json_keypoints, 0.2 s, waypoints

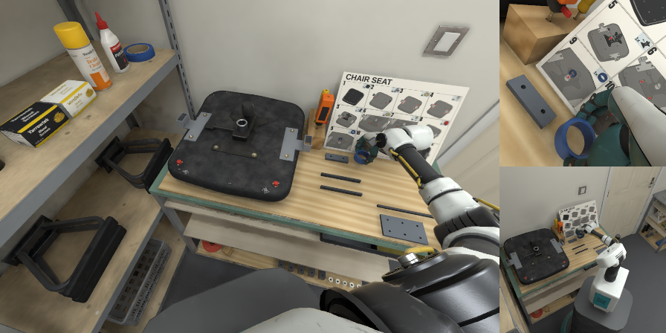R 438 -637 65, 2 -1 -100, 97 -24 2, 49, tips 15 14 124, 24 78 126, 6 78 125, -10 41 57, -22 41 52. Base. Head -20 50. Camera 72 -33 677, 59 -22 -78, -34 -94 0
{"arm": {"points": [435.5, -636.1, 184.8, 405.0, -628.8, 64.0, 471.6, -645.5, 65.7], "thumb": [15.3, 14.2, 124.5], "index": [23.8, 77.9, 125.5], "middle": [6.5, 77.8, 125.2], "ring": [-9.8, 40.7, 57.5], "little": [-21.6, 41.3, 51.9]}, "base": [0.0, 0.0, 0.000], "head": [-0.348, 0.873]}

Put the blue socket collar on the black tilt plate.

{"arm": {"points": [437.4, -621.0, 226.9, 413.4, -615.0, 106.4, 465.9, -628.6, 107.4], "thumb": [16.2, 30.2, 122.4], "index": [23.0, 70.5, 124.7], "middle": [6.4, 69.3, 123.5], "ring": [-9.9, 40.7, 57.4], "little": [-21.5, 41.9, 50.5]}, "base": [-0.1, 0.1, 0.000]}
